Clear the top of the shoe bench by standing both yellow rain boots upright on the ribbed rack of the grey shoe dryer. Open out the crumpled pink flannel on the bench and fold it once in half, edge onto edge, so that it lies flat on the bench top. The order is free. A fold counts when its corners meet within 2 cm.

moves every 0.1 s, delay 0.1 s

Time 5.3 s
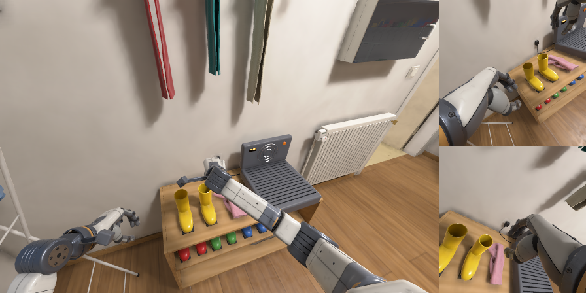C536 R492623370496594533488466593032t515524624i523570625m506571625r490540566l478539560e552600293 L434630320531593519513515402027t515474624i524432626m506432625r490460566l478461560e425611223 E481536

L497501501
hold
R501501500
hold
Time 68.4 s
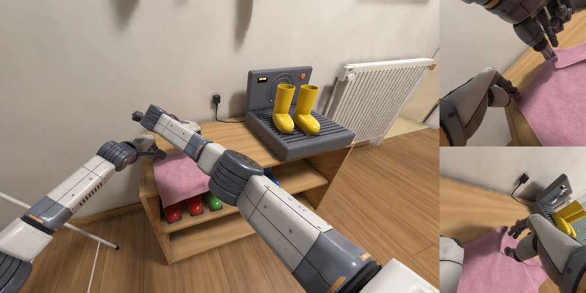C535 R472593381508599515543483589027t515526625i523568626m506568625r490540566l479540559e510558307 L440598376499592540502540409000t514456624i524454624m506450626r490457556l478458551e418573270 E481536

R500514496e505504503
R500512499e502502501
R500510500e500502500
R500506500
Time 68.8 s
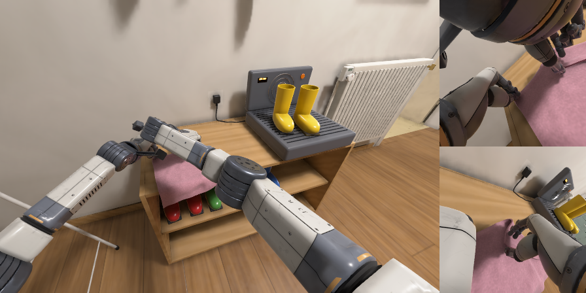C535 R471599379508598515544483588027t515526625i523568626m506568625r490540566l479540559e512561308 L440598376499592540502540409000t514456624i524454624m506450626r490457556l478458551e418573270 E481536

hold
R500501500
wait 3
R500501500t501500499
R500503500
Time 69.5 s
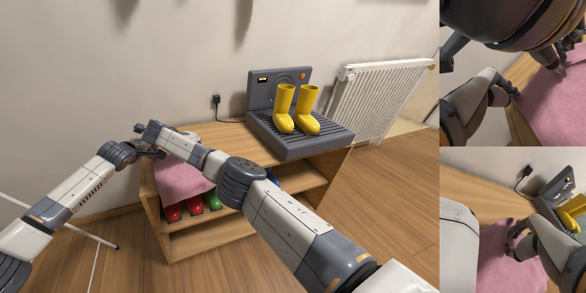C535 R471601379508599515544483588027t515526625i523568626m506568625r490540566l479540559e512561308 L440598376499592540502540409000t514456624i524454624m506450626r490457556l478458551e418573270 E481536

hold
hold
L500500501
hold
Rt501499501
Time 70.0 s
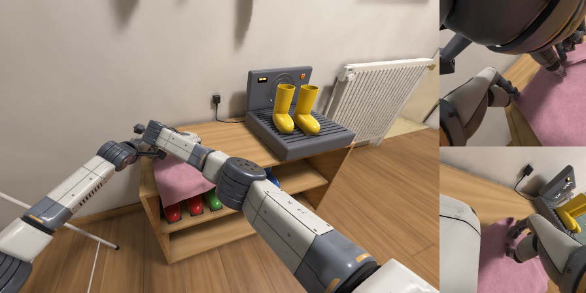C535 R471601379508599515544483588027t515526624i523568626m506568625r490540566l479540559e512561308 L440598376499592540502540409000t514456624i524454624m506450626r490457556l478458551e418573271 E481536

Rt500502501i500494500m500495500
Rt500503501
Rt500504500i500494500m500495500
Rt500505500i500494500m500495500
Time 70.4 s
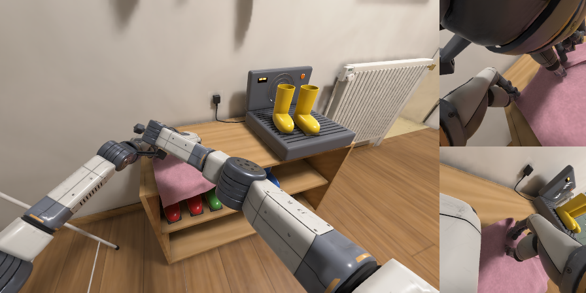C535 R471601379508599515544483588021t515528625i523563626m506564625r490540566l479540559e512561308 L440598376499591540502540409000t514456624i524454624m506450626r490457556l478458551e418573271 E481536

Rt500505500i500494500m500495500
Ri500493500m500494500
Rt500505500i500493500m500494500
Rt500505500i500493500m500494500
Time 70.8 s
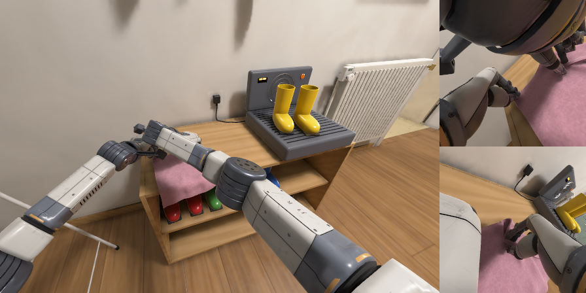C535 R471601379508599515544483588010t515532625i524557626m506558626r490540566l479540559e512561308 L440598376499592540502540409000t514456624i524454624m506450626r490457556l478458551e418573271 E481536

Rt500506500i500492499m500494500
Rt500507499i500492498m500493499
Rt500508499m500493499
Rt500505499i499498500m500497499
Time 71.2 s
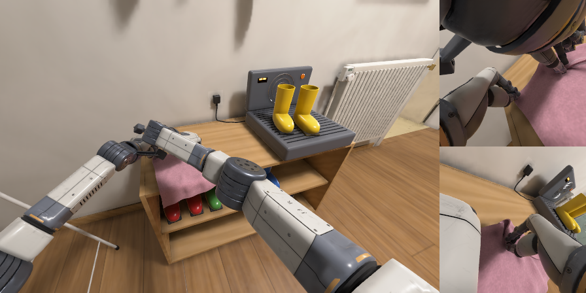C535 R471601379508599515544483588001t515535625i525549625m507553626r490540566l479540559e512561308 L440598376499592540502540409000t514456624i524454624m506450626r490457556l478458551e418573271 E481536

Rt502517495i497492497m499492496r500500498l500500499
Rt503529488i495487494m498486492r500500497l500500498
R501500501t505536483i494483492m498483490l501500497
R505493504r500500497e504492504
R509484508r500500497l501501498e507486506
R510479510l500500498e507484505
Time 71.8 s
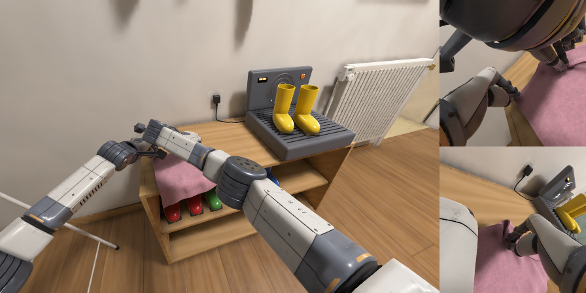C535 R472600380508599515544483588000t514537625i524548625m506551626r491540563l479540556e512560309 L440598376499592540502540409000t514456624i524454624m506450626r490457556l478458551e418572271 E481536

R509480509r499500497l500500498e505485504
R506487505l500500498
Rr500500497l500501498
Rr500501497l500501498
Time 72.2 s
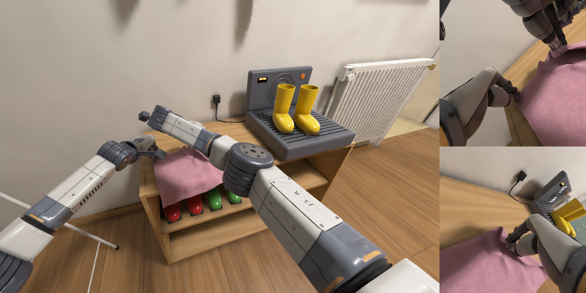C535 R476593383508599515544483588000t513537625i524548625m506551626r490540560l479540554e515554311 L440598376499592540502540409000t514456624i524454624m506450626r490457556l478458551e418573271 E481536

Rl500501498
hold
Rr500501499l500501499
hold
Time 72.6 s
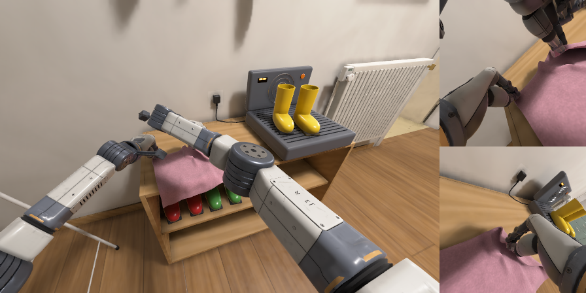C535 R476593383508599515544483588000t513537625i524548625m506551626r490541557l478541551e515554311 L440598376499592540502540409000t514456624i524454624m506450626r490457556l478458551e418572271 E481536

R501500501r500501499
R506501504502497500500r500501499 L500500501501500500500
R512502508505494500500 L500499502503499501500
R519503513507490500500 L501498503504497501500
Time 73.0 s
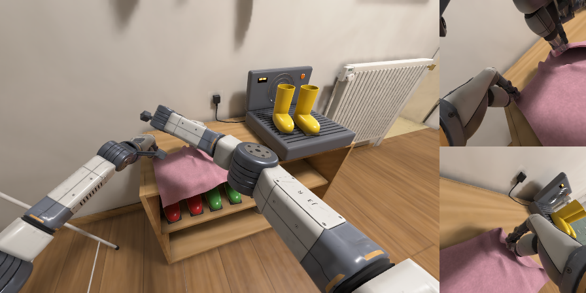C535 R478593385507598518541481589000t513537625i524548625m506551626r490542556l478542551e517555312 L440598377499591541502541409000t514456624i524454624m506450626r490457556l478458551e419573271 E481536

R524503516509487499500 L502497504505496501500
R527503517509486499500 L502497505506496501500
R527504517509485500500 L502498505506497501500
R528504518510485500500e547506501 L502498505506497500500
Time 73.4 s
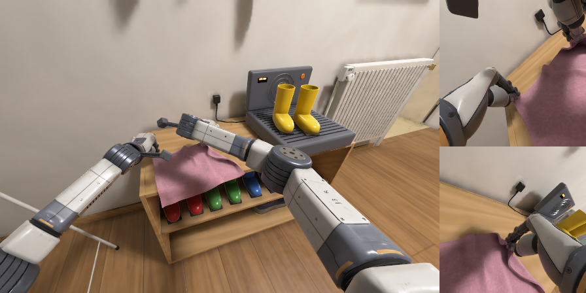C535 R488593392503595532524468592000t514538625i524549625m506551626r490543556l478542551e536560316 L441597379495588548507548413000t515455624i524453625m506451626r490457556l478458551e420575271 E481536

R527503518510485500500 L501497505506496500500
R525503518510485500500t505534484 L500498506506496501500
R522504518510486500500 L500499508506496501500
R516504518510486500500 L498501510506496501500
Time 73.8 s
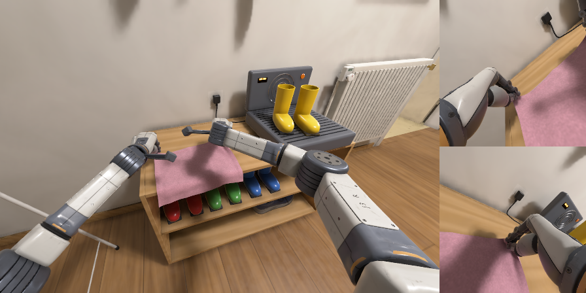C535 R498595401495589546504454589000t514538625i524549625m506551626r490543556l478542551e554563316 L441596381491583555511556418000t515455624i524453625m506451626r490457556l478458551e422578271 E481536

R510504518510485500500 L496502512506496501500
R506505519511485500500 L494503514506496501500
R502505519511486500500 L493503516507496501500
R500506519510486500500 L491505517507496501500
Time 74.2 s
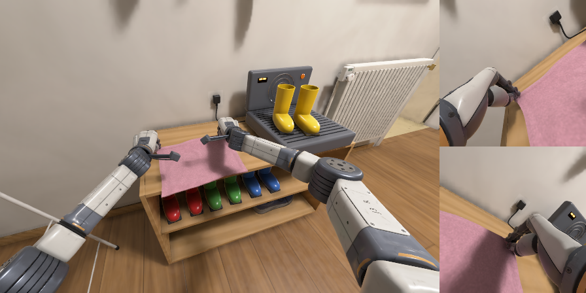C535 R501596409484581557485441579000t514538625i524549625m506551626r490543556l478542551e561566314 L439596387487578562515563424000t515453623i524453625m506451626r490457556l478458551e427580273 E481536

R498505519510487500500 L492505517506497501500
R499504516508489500500 L492504514504497501500
R500503510505492500500 L494502509503498501500
R501502505 L497501504
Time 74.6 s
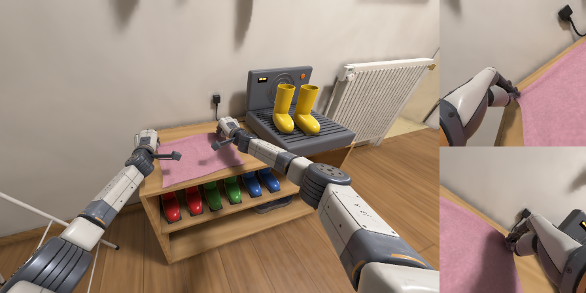C535 R500598416473573562471432567000t514538625i524549625m506551626r490543556l478542551e557570314 L436598394484573566517568429000t515452623i524453625m506451626r490457556l478458551e435580277 E481536

R501501503501500500500 L498501501501499500500
hold
R501500501
hold
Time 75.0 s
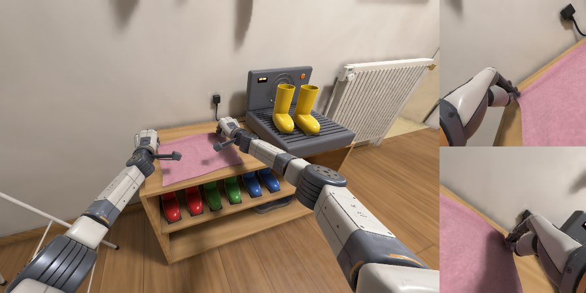C535 R500598417471572563470431566000t514538625i524549625m506551626r490543556l478542551e555571314 L436598394483572567518569430000t515452623i524453625m506451626r490457556l478458551e437579278 E481536

hold
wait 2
R503490496500499500500 L501491495499501500500
R504480490499497500500 L503481489498503500500e477497493
R507472483497497499500 L506474482497504500500e470494490
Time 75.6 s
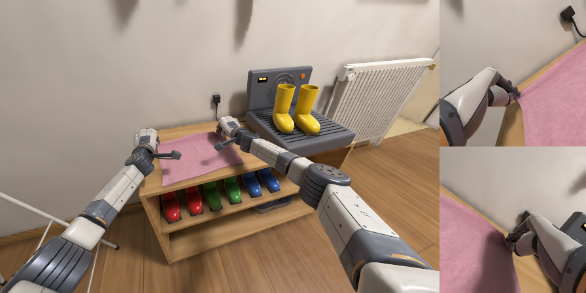C535 R500596415470572562469431565000t514538625i524549625m506551626r490543556l478542551e557570314 L436596393484572567517569430000t515452623i524453625m506451626r490457556l478458551e436580277 E481536

R509472477495498498500 L508473476495503499500
R511472472494499497500 L510473471493502499500
R512477469492500496500e529457490 L511476468491501498500e485495494
R513482467491501496500 L512481466490500498500e481490492
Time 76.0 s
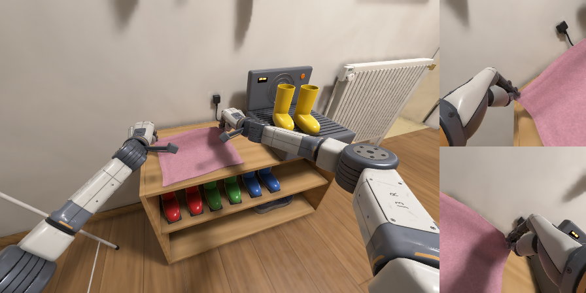C535 R504584405471577557464436568000t514538625i524549625m506551626r490543556l478542551e571556312 L440584382487577562515564424000t515452623i524453625m506451626r490457556l478458551e424577272 E481536

R514488465490501496500 L512488464489500498500t503474486
R513497464490500495500 L511496463489500499500
R512502464491500495500 L512501464490501499500
R511509467491500496500e517490486 L511509467491501498500
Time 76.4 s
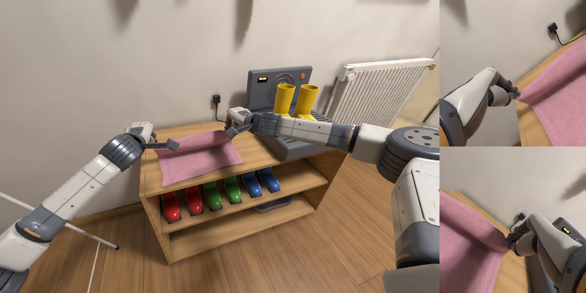C535 R509580389476585546460448576000t514538625i524549625m506551626r490543556l478542551e582544306 L445580367490586551517552416000t515451623i524453625m506451626r490457556l478458551e417574269 E481536

R510514470492500497500 L510513470492500499500
R509518474494501497500 L509517473494500499500
R508520478496501498500 L508520477495500499500
R506519483497500498500 L506520482496500499500
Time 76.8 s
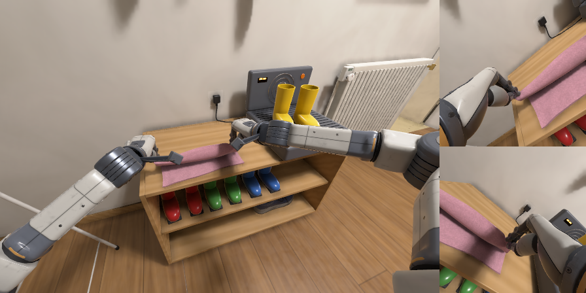C535 R514587377480590538459457580000t514538625i524549625m506551626r490543556l478542551e588543301 L450586354492590543518543412000t515451623i524453625m506451626r490457556l478458551e414577265 E481536

R505516487 L504516487
R503510493498500499500 L502509493
L501504497499500500500
hold
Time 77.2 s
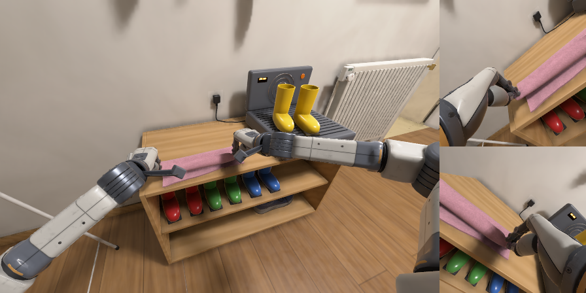C535 R515592372482591536458460581000t514538625i524549625m506551626r490543556l478542551e591545299 L452592350492591540518541411000t515451623i524453625m506451626r490457556l478458551e414581262 E481536

R500500500
hold
R501502500502500501500 L500501500503500501500
R501504500504500502500 L501503499507500502500
R502506499506500503500 L502505497511500502500
